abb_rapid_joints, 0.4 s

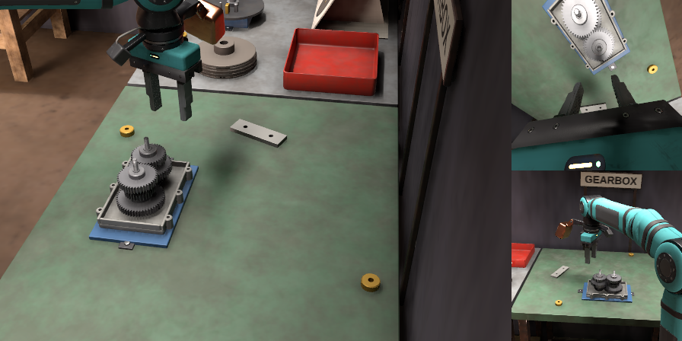R joints 11 1 96 0 83 -43, 657 -115 989, 0 0 -100, -53 85 0, 52. Camera 379 -986 1563, 35 70 -62, 89 -46 -1
MoveAbsJ [10.9,0.9,95.7,-0.1,83.2,-42.7], vmax, fine, tool0;
g_MoveTo 52.0;

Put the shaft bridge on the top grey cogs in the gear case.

MoveAbsJ [8.9,5.1,91.3,0.0,83.3,-61.1], vmax, fine, tool0;
